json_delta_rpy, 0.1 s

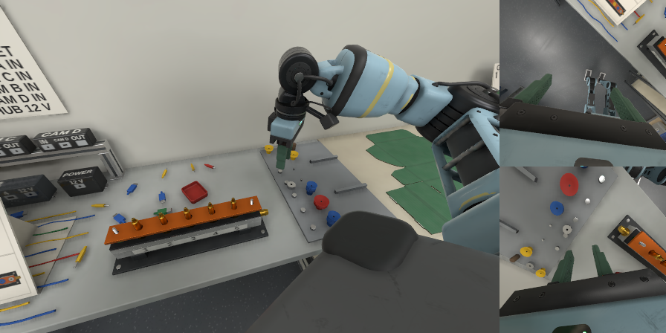R 433 -371 139, 0 1 -100, -41 91 1, 36. L 399 290 291, 0 0 -100, 0 -100 0, 110. Base. Head -40 40. Camera 189 -55 441, 59 -49 -64, -64 -77 0

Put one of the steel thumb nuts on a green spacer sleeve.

{"right": {"position": {"x": -0.8, "y": -11.3, "z": -16.5}, "rotation": {"roll": -0.3, "pitch": 0.2, "yaw": -1.9}}}
